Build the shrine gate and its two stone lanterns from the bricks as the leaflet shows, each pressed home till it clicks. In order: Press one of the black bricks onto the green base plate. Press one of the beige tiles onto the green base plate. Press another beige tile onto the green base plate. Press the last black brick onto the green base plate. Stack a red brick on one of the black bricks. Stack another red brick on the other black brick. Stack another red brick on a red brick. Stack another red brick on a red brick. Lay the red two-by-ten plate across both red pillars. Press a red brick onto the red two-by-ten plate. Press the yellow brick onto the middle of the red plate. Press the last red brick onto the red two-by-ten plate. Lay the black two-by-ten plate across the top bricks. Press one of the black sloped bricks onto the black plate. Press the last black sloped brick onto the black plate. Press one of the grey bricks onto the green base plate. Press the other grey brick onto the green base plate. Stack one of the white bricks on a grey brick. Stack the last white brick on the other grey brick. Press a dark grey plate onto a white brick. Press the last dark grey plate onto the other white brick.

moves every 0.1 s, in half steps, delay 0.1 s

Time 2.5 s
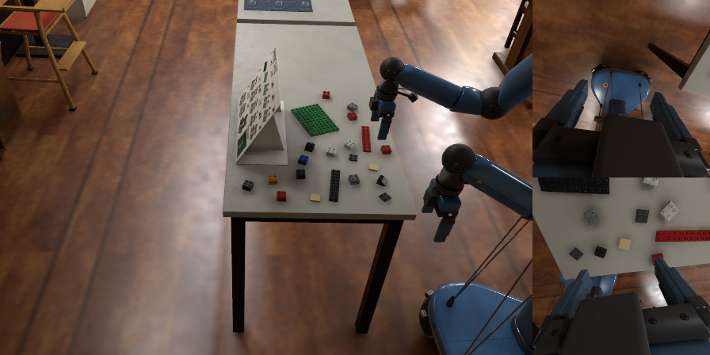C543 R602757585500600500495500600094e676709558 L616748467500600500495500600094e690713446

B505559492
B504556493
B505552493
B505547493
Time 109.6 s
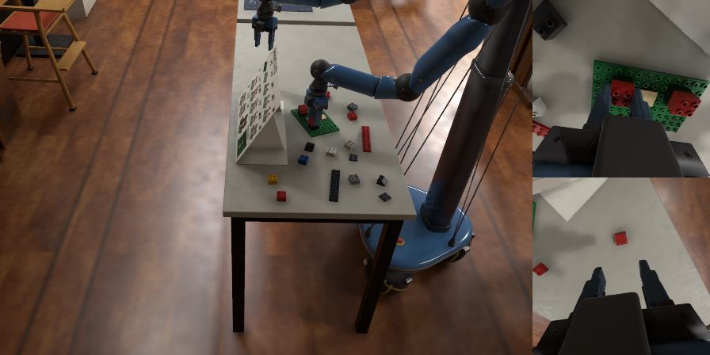C543 R504756730500600500411501546051e583689720 L555794651500600500460500592030e628731618

hold
hold
hold
hold
L500482500
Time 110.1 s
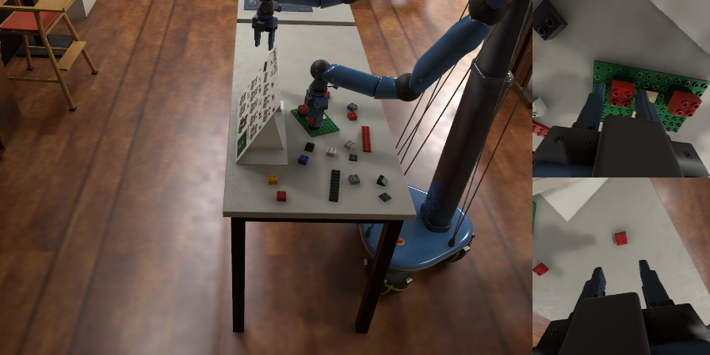C543 R504756730500600500411500546051e583689720 L555794651500600500460500592046e628730618

L500464497
L500452484500502500500
L501444466500504500506
L499452441500508500500
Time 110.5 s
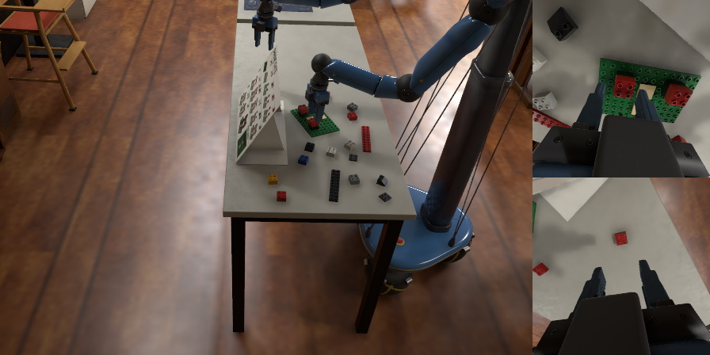C543 R504756730500600500411501546051e583689720 L555783647500600500462500592046e629731616

L497466418498514499500
L495476408498514499500
R500500500 L494482407500514500500
L491488407500512500500
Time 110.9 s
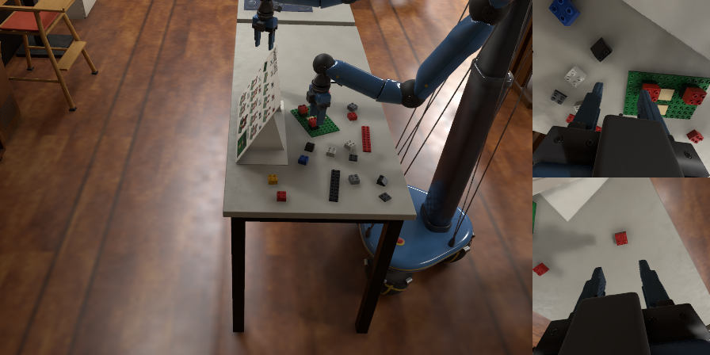C543 R504756730500600500411500546051e583689720 L554778630500600500470500595052e630733611

L490490409498512499500
L487490409498512499500
L484488406500510500500
L484488406499510502500
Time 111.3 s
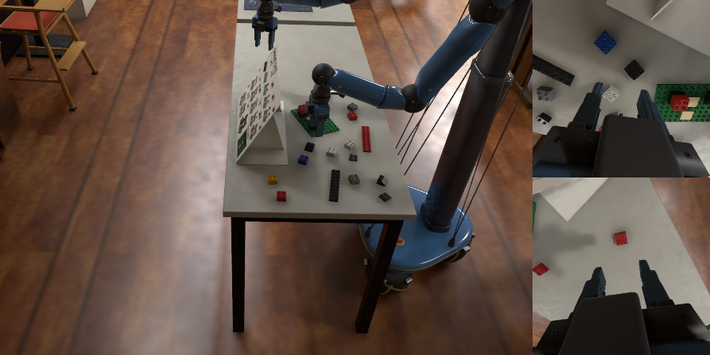C543 R504756731500600500411500546051e583689720 L551775610500600501479499598052e630733605

L482486408497510500500
L478486409498510499500
L476486410500510500500
L473486413499510502500
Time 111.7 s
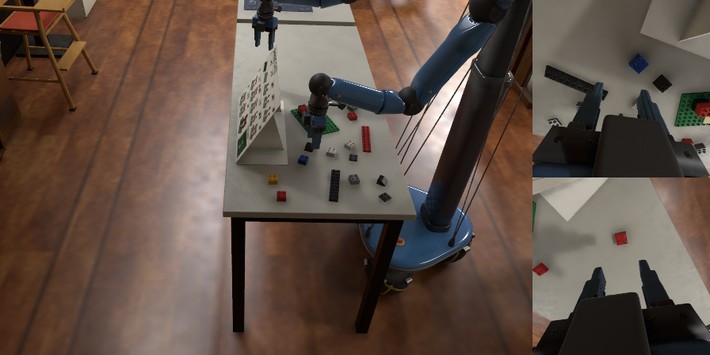C543 R504756730500600500411500546051e583689720 L546772586500600501488499599052e624730596

L470484416499510502500
L466478417500510500500
L462474419498508499500
L457472422497508500500
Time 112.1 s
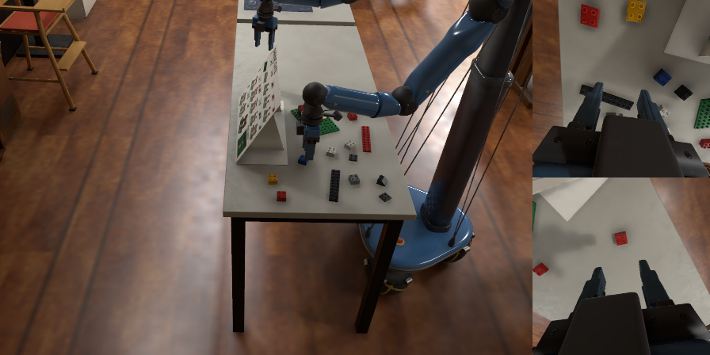C543 R504756730500600500411500546051e583689720 L539768567500600500495500600052e614723587

L453470429499508502500
L452468442500506500500
L454466455
L457466470499502502500
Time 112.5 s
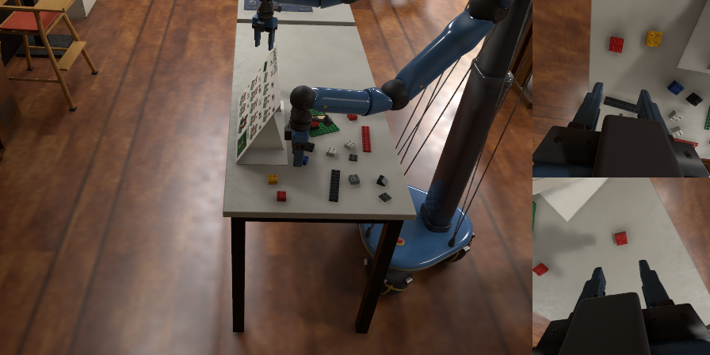C543 R504756730500600500411500546051e583689720 L529762555501600501500499600052e606715581

L461470484
L470476492
L479482497
L489490501
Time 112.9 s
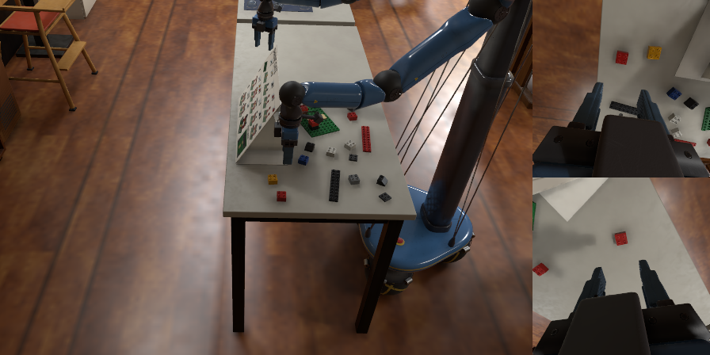C543 R504757730500600500411500546051e583689720 L522756551500600500501500600052e597705578

hold
hold
hold
R500502500e501510498 L500502500e500506500
R500510500e501518498 L500510500e500514500
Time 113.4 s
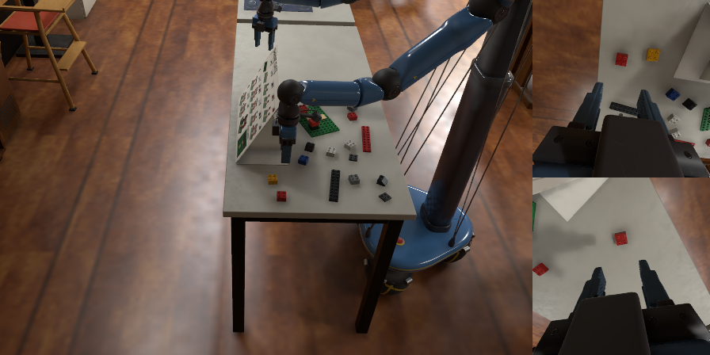C543 R504756730500600500411500546051e583689720 L521755552500600500501500600052e596703577

R500522500e501526498 L502522501e500524500
R500532500e500534500 L500534500e500534500
R500542500e500540500 L500542500e500540500
R500550500e500540500 L500550500e500542500
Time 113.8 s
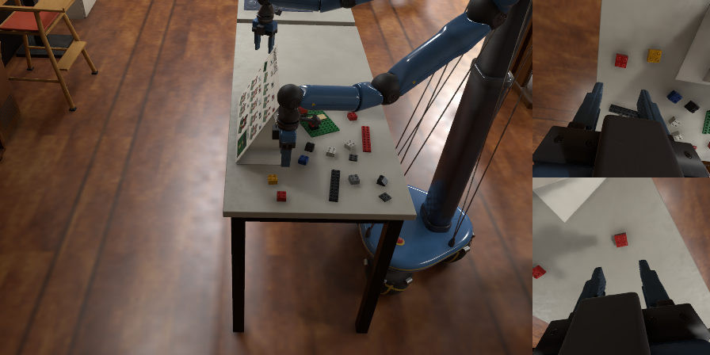C543 R504761730500600500411500546051e583694720 L521760552500600500501500600052e596708577

R500552500e498538499 L500552500e502542501
R500544500e500540500 L500544500e500542500
R500538500e500542500 L501538498e500542500
R502538501e501544498 L501538498e500542500
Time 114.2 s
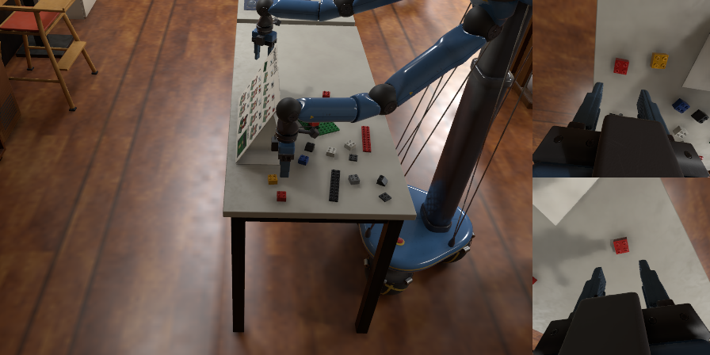C543 R504773730500600500411500546051e583703720 L521772552500600500501500600052e596718577

R502540501e501544498 L502540501e500542500
R500542500e500542500 L502540501e500542500
R500544500e500540500 L500542500e500542500
R500540500e500542500 L500542500e500540500
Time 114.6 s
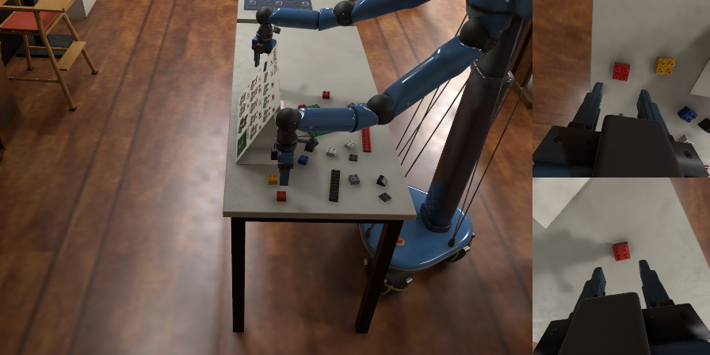C543 R504783731500600500411500546051e583715720 L521782552500600500501500600052e596730577

R501538498e501542498 L500538500e500540500
R501538498e501542498 L500538500e500540500
R500540500e500540500 L500540500e500540500
R500538500e500542500 L500540500e500540500
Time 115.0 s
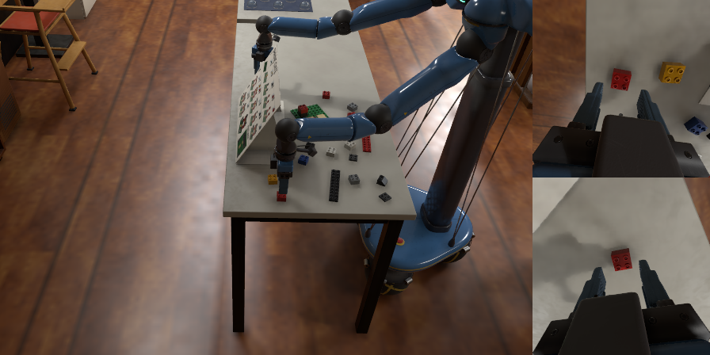C543 R504792730500600500411500546051e583724720 L521791552500600500501500600052e596739577

R502538501e500542500 L500538500e500540500
R502534501e501542498 L502532501e500540500
R500522500e501538498 L503520500e500534500
R500508500 L501510498
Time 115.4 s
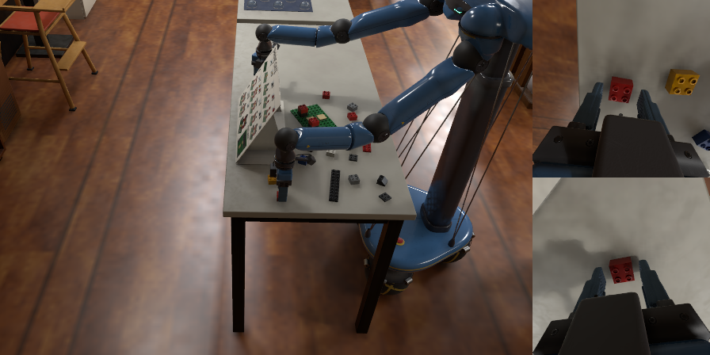C543 R504800730501600500411501546051e583731720 L521799552500600500501500600052e596746577

L500502500
hold
hold
hold
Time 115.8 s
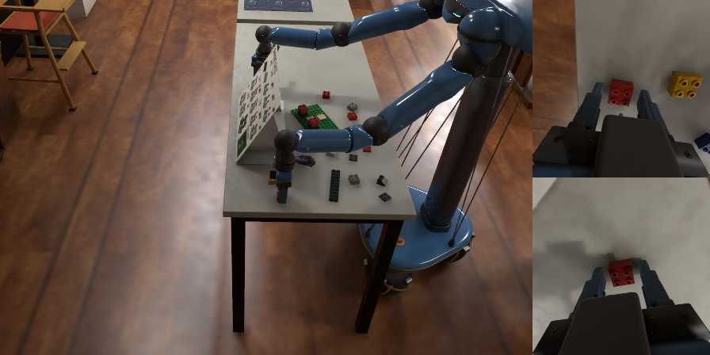C543 R504801730500600500411500546051e583733720 L521800552500600500501500600052e596748577

R500502500500500500460 L500500500500500500460
R500502500500500500460 L501500498500500500460
R500500500500500500460 L501500498500500500460
hold
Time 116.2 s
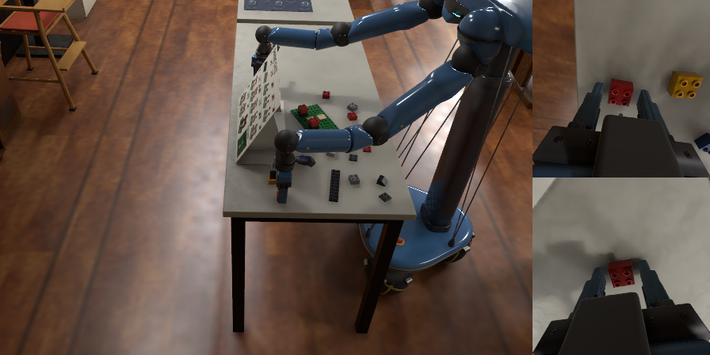C543 R504801730500600500411501546051e583733720 L521800551500600500501500600052e596748577

R500498500500500500460
R500498500500500500465
hold
L502500501500500500460
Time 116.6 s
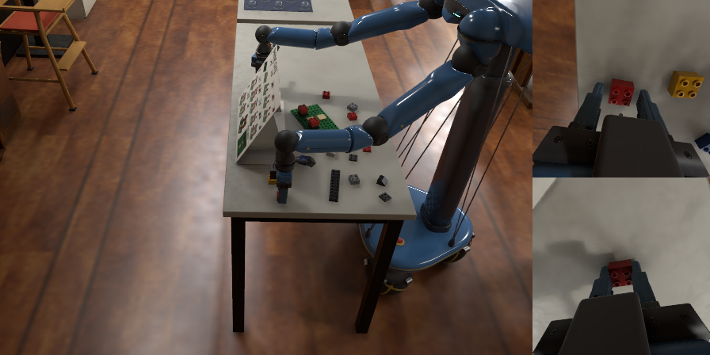C543 R504801730501600500411501546030e583733720 L521800551500600500501500600044e596748577

L502500501500500500490
L500500500500500500490
L500500500500500500490
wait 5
L500498500
R503492500 L500492500
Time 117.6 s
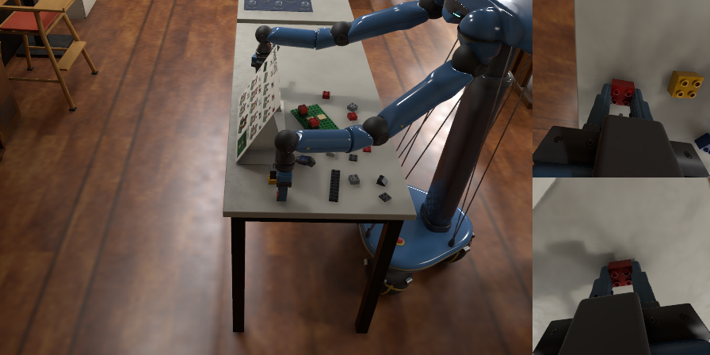C543 R504801730501600500411501546030e583733720 L521800552500600500501500600030e596748577

R503480500e503488500 L500480500e500482500
R500468500e500466500 L502468501e500466500
R500458500e500458500 L503458500e500460500
R503450500e501464498 L503450500e500460500
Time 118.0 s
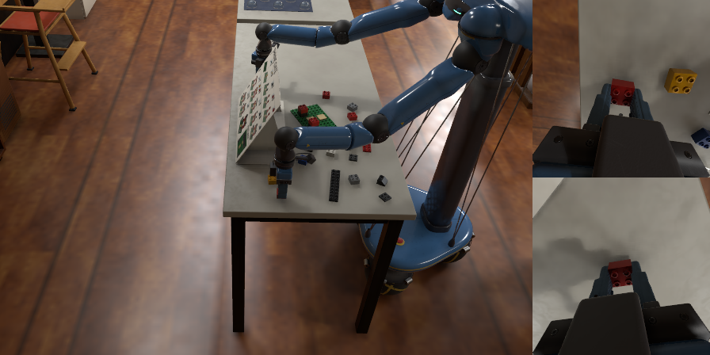C543 R504797730500600500411501546030e583730720 L520796552500600500501500600030e596744577

R500452500e501462498 L500450500e498458499
R500460500e500462500 L500458500e498460499
R500460500e500464500 L500462500e500462500
R500462500e500464500 L500464500e500462500
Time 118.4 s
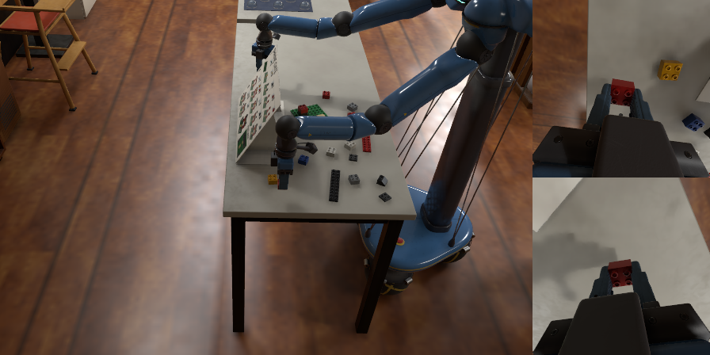C543 R504786730500600500411500546030e583721720 L521785552500600500501500600030e596735577

R502462501e500464500 L500462500e500462500
R502462501e500464500 L500462500e500462500
R500464500e500464500 L500464500e500462500
R500466500e500464500 L502466501e500464500
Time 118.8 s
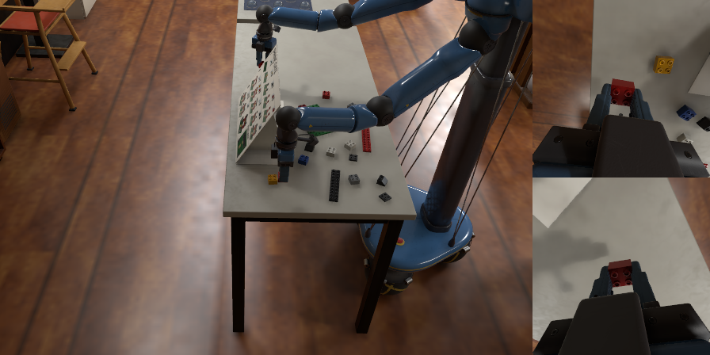C543 R504778731500600500411501546030e583713720 L521777552500600500501500600030e596727577

R500464500e501464498 L502462501e500464500
R500464500e501464498 L500464500e500462500
R501464498e501464498 L501464498e500462500
R501462498e501464498 L501462498e500462500
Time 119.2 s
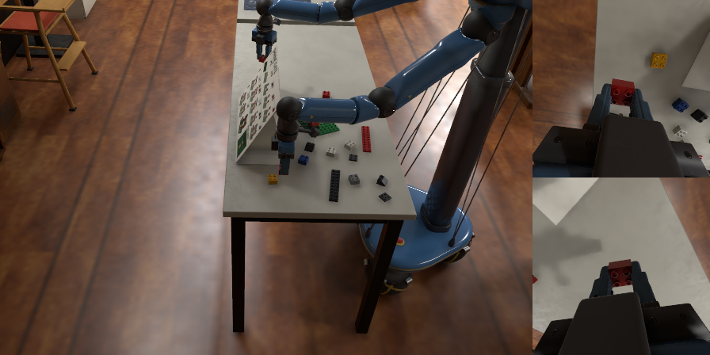C543 R504770731500600500411500546030e583705720 L521769552500600500501500600030e596719577

R500460500e500462500 L500460500e500462500
R502464501e500462500 L502464501e500462500
R502464501e500460500 L502464501e500462500
R500468500e500460500 L500468500e500460500
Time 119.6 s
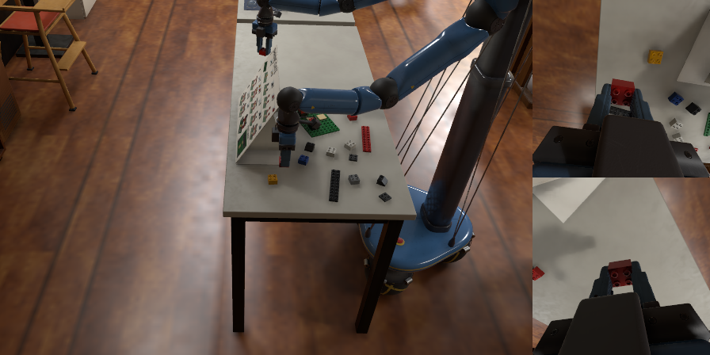C543 R504762730500600500411501546030e583696720 L521760552500600500501500600030e596710577

R500476500e500464500 L500476500e500466500
R500488500 L500488500
hold
hold
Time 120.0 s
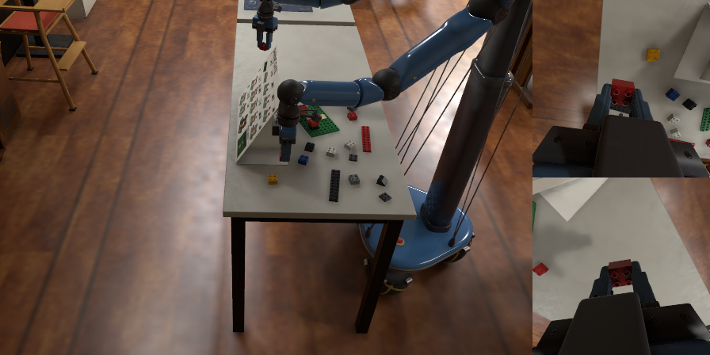C543 R504757730500600500411501546030e583689720 L521755552500600500501500600030e596704577

L500496500
hold
L503498500
L513504501
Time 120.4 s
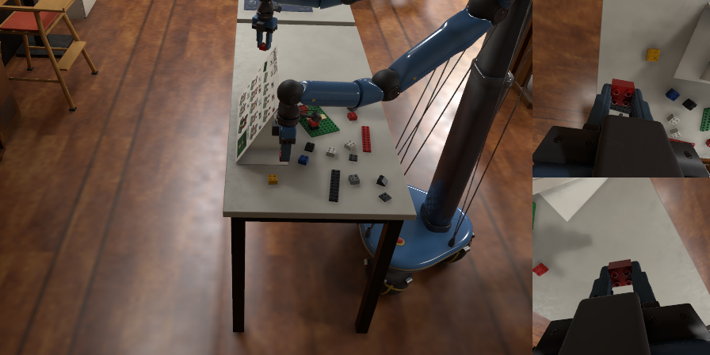C543 R504757730501600500411501546030e583689720 L521755552500600500501500600030e596704577

L524514503
L540524511500496500500
L555530522500494500500
L561534540500492500500
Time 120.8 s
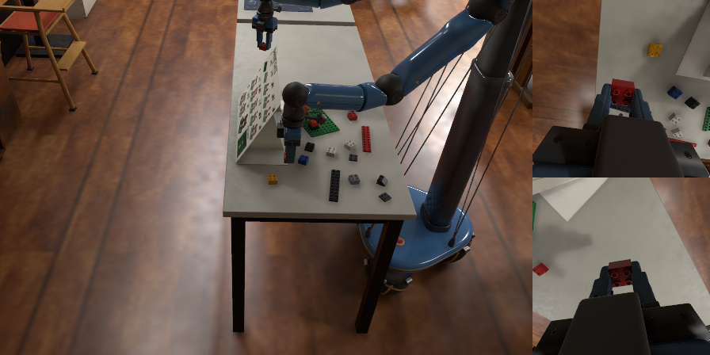C543 R504757730501600500411501546030e583689720 L526758553500600500499500600030e601710579

L559532560501488498500
L555528574501486498500
L550524583500486500500
L541522587500486500500
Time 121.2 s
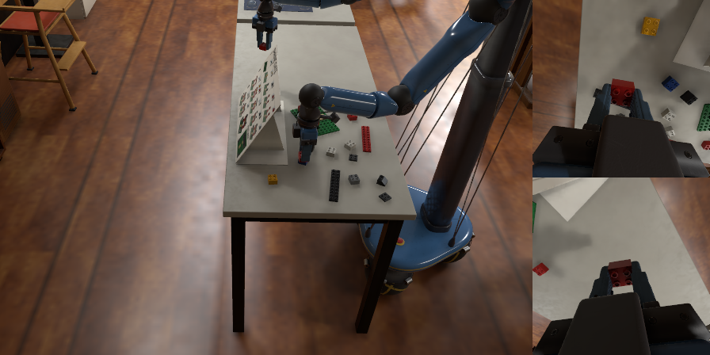C543 R504757730501600500411501546030e583689720 L540766568500600500490500599030e617726589

L537520588501486498500
L531516589501488498500
L526516589501488498500
L523516595500488500500
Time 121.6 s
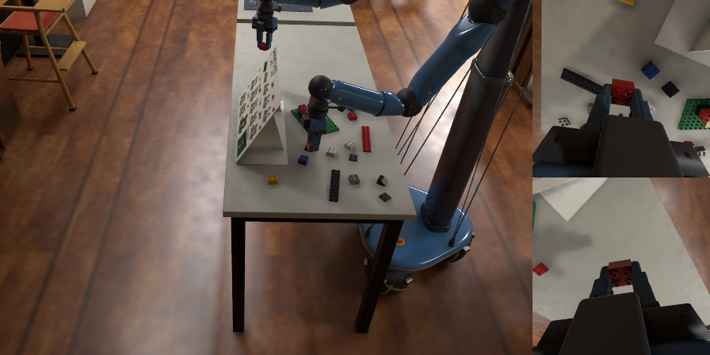C543 R504757730501600500411501546030e583689720 L548770588500600500480500598030e625732597

L522514599500488500500
L521514598501488498500
L518514595503488500500
L515512593502488501500
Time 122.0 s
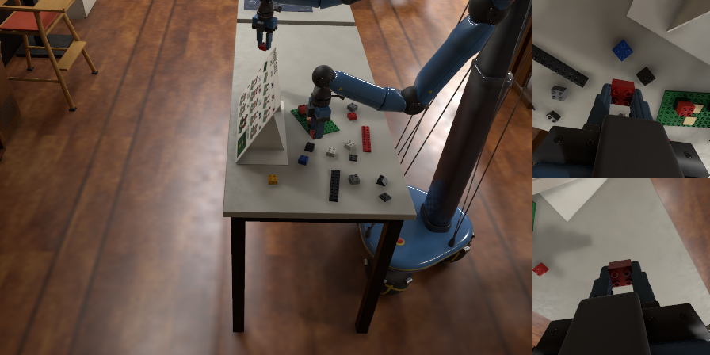C543 R504757731501600500411501546030e583689720 L552774609500600499470501595030e630734605

L512510593502490501500
L510512591500492500500
L506512587500492500500
L505514579503492500500
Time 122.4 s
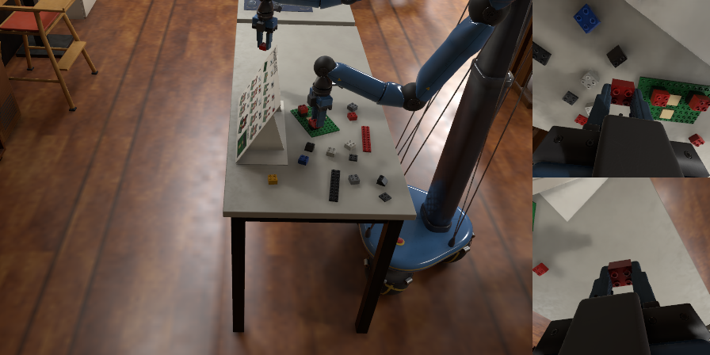C543 R504757730501600500411501546030e583689720 L555777628500600499464501593030e631734610

L506514569
L505516561500498500500
L503516551
L503516540
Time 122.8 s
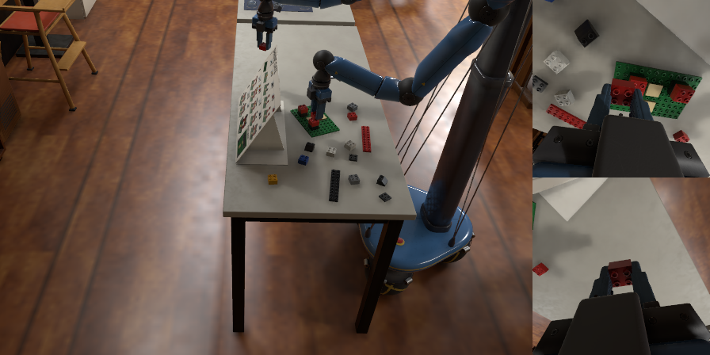C543 R504757731501600500411501546030e583689720 L556780644500600499460501592030e629732615

L501518530
L500518518
L499516510
L499510504
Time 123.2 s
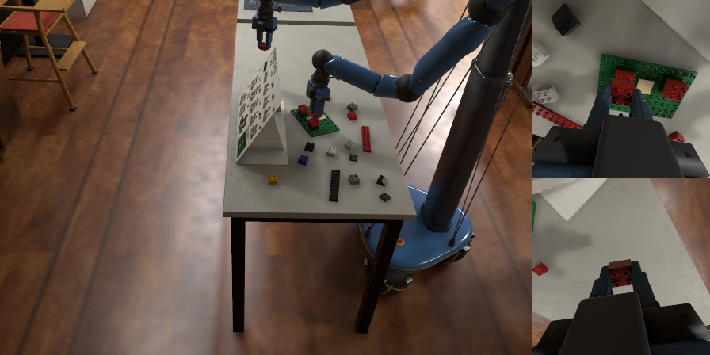C543 R504757731501600500411501546030e583689720 L556784651500600499460501592030e628731618

hold
hold
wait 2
L501502498
L503504497
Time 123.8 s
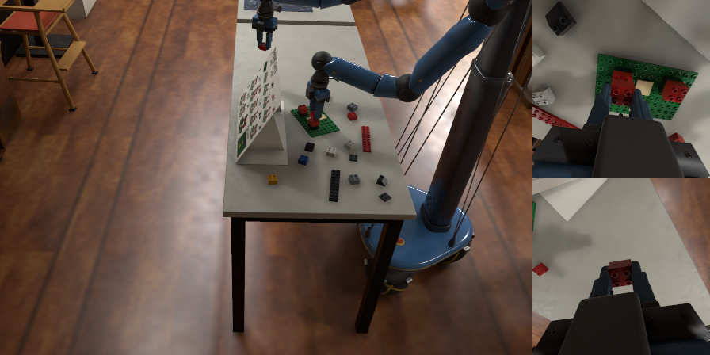C543 R504757731501600500411501546030e583689720 L555786651500600500460500592030e628731618

L501506498
L500508500
L500508500
hold
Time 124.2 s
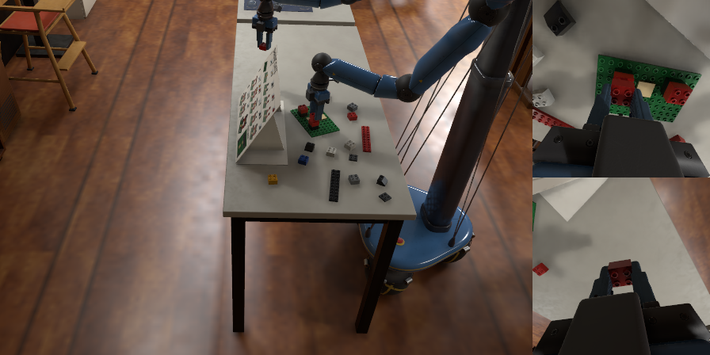C543 R504757730501600500411501546030e583689720 L556788651500600500460500592030e628731618

hold
hold
L499502502
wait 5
L502506501
L502510501
L500514500
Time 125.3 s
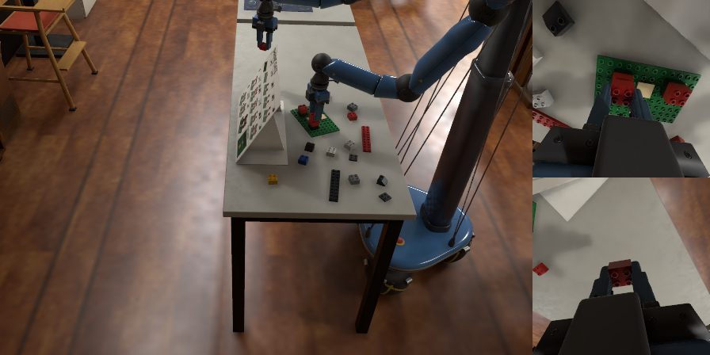C543 R504756730500600500411501546030e583689720 L555788651500600499460501591030e628731618

L500518500
L500524500
L500528500
L500522500
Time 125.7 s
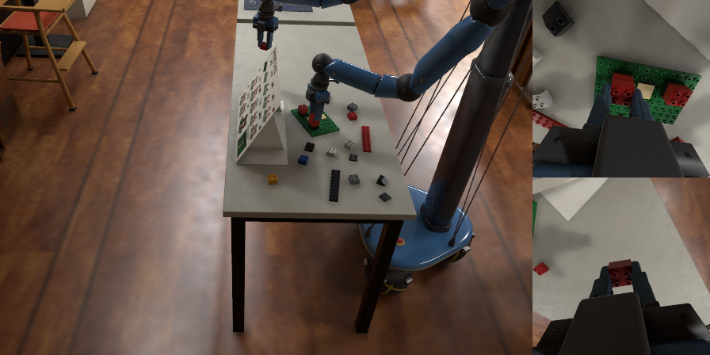C543 R505756730500600500411500546030e583689720 L555789651499600499460500592030e628731618

hold
hold
hold
L501514498
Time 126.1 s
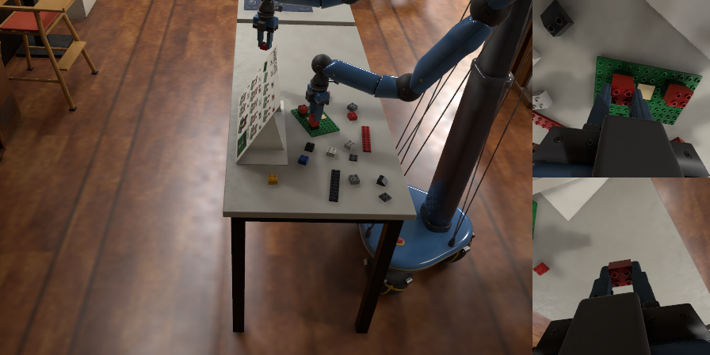C543 R505756730500600500411500546030e583689720 L555789651500600499460500592030e628731618

L501508498
L501504498
L500502500501500498516
hold
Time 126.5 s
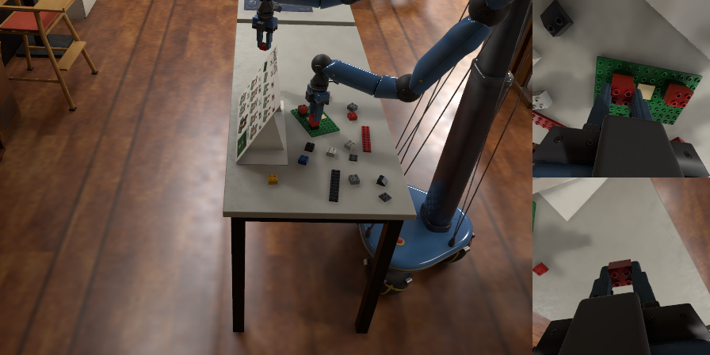C543 R504757731501600500411501546030e583689720 L555789651500600500460500592030e628731618

hold
hold
hold
hold
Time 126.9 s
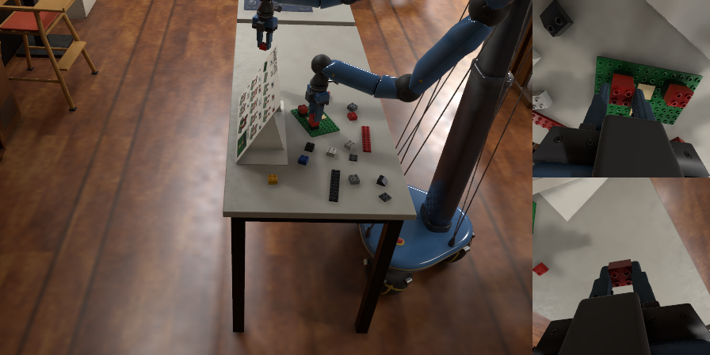C543 R504756731500600500411501546030e583689720 L555789651500600500460500592046e628731618

hold
hold
hold
L503482500
L504466501
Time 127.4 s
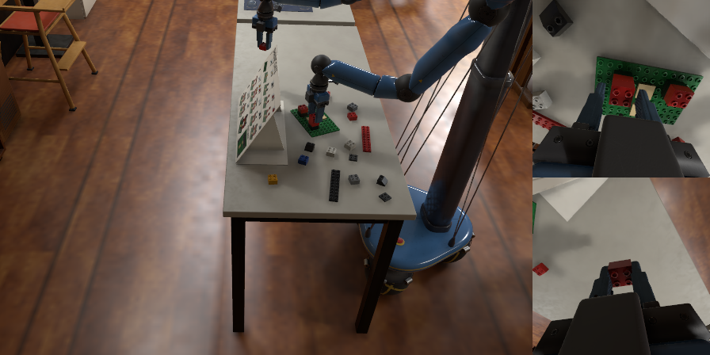C543 R504756730500600500411501546030e583689720 L555789651500600500460500592046e628731618

L510458498500492500500
L518458495500482500506
L525466493500474500500
L532476491500468500500
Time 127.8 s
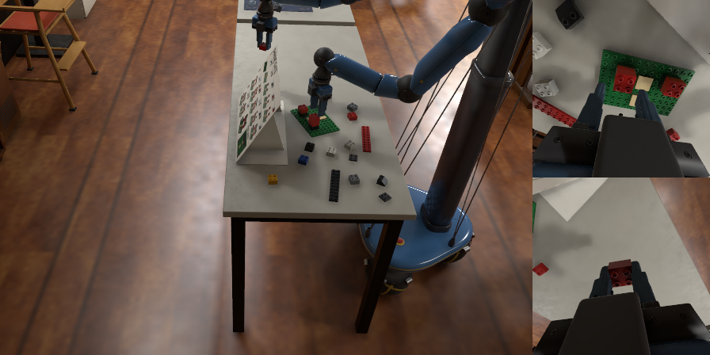C543 R504757731501600500411501546030e583689720 L557780651500600500454500589046e630732617

L536484489500464500500
L539490489498464499500
L542494489498466499500
L546496487500466500500
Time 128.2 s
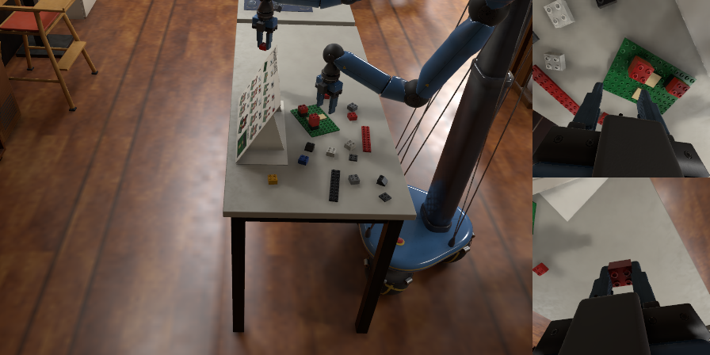C543 R504757730501600500411501546030e583689720 L566776648500600500430500571052e638736614

L547500485500466500500
L551506484500466500500
L557512483500466500500
L561514482500464500500
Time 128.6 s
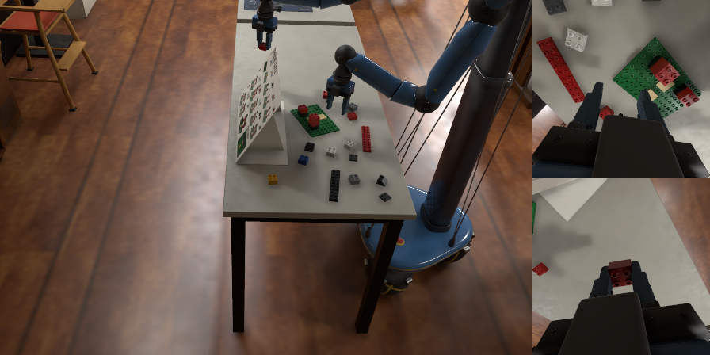C543 R504757731501600500411501546030e583689720 L576776645499600500415500553052e645738611

L562518480500464500500
L565524480500466497500
L567532481500468497500
L564538482500472500500
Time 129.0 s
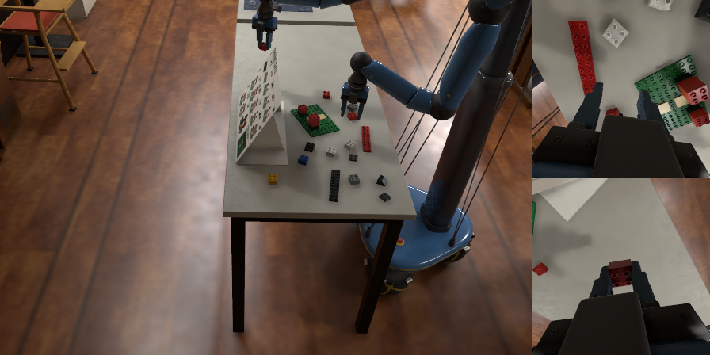C543 R504757730501600500411501546030e583689720 L590781641500600500404500527052e659741605

L556542485500480500500
L547546488500490500500
L535546491500496500500
L524544491
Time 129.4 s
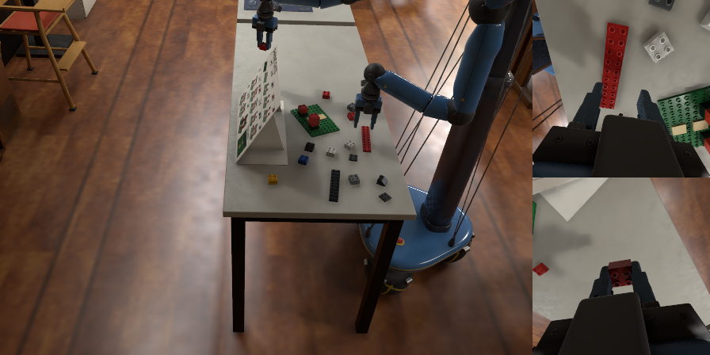C543 R504756730500600500411501546030e583689720 L603790638500600500401500512052e671741598

L514540493
L507534498
L504526498
L503518500
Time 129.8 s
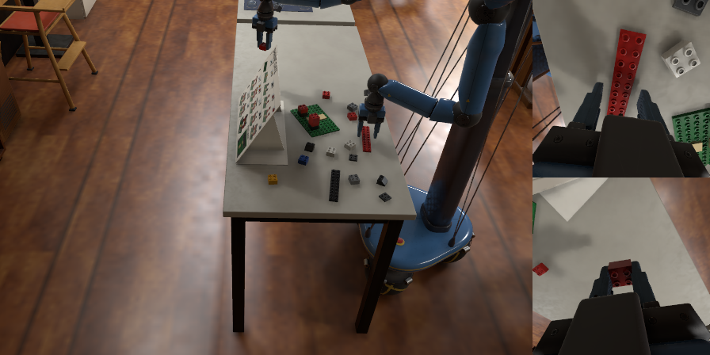C543 R504757730501600500411501546030e583689720 L606800637500600500401500511052e675740595

L501510498
hold
hold
L500500500500500500460
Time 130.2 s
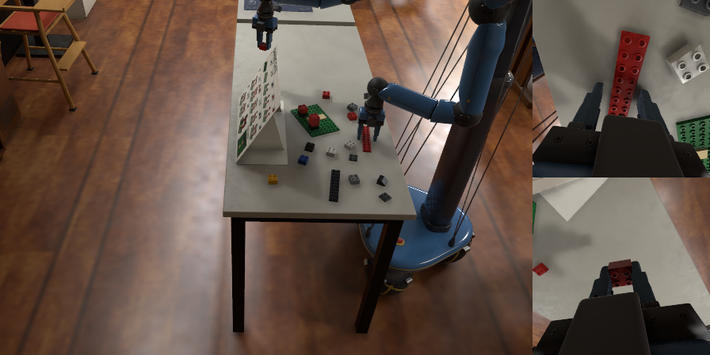C543 R504757730501600500411501546030e583689720 L606802636500600500401500511052e675740595

L500500500500500500460
L500498500500500500460
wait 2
L500500500500500500463
hold
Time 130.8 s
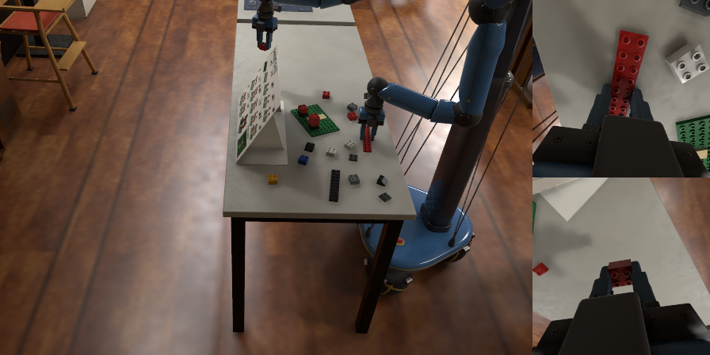C543 R504757730501600500411501546030e583689720 L606802636500600500401500511031e675740595

hold
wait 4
R516500506
R536502513
R556508517500502500500 L502500501
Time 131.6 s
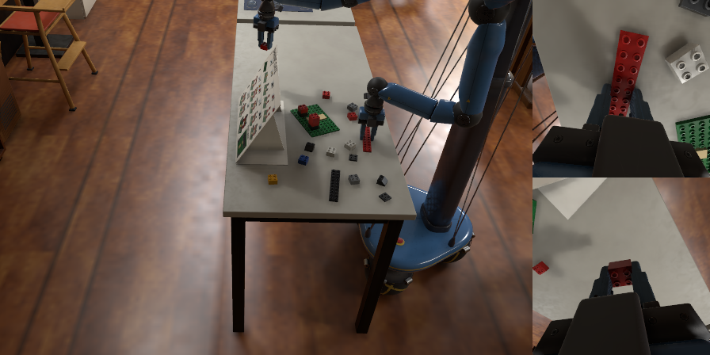C543 R508757732500600500411500546030e587697720 L606802636500600500401500511030e675740595

R573510516500504500500
R588514508500512500500
R596520494501520498500
R590528470500524497500
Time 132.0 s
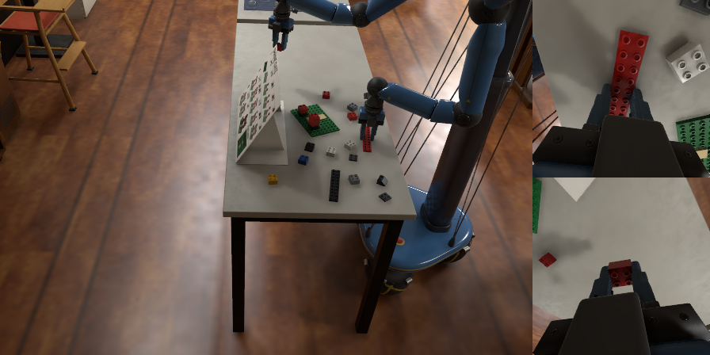C543 R523759734499600500415499552030e599712721 L606802637500600500401500511030e675740595

R580532451500528497500
R565532435500532497500
R550532424498532499500
R540532415500530500500
